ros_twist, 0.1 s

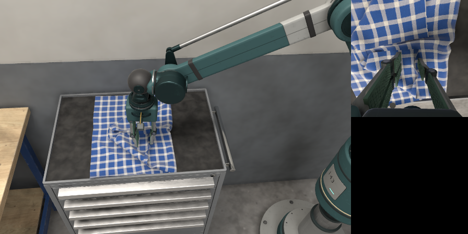R 968 -148 28, 0 0 -100, -99 12 0, 47. Camera 963 621 1014, -10 -66 -74, -99 11 4

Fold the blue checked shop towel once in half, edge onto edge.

twist: {linear: {x: -0.042, y: 0.000, z: 0.006}, angular: {x: 0.00, y: 0.00, z: 0.00}}
gripper: {position: 0.052}
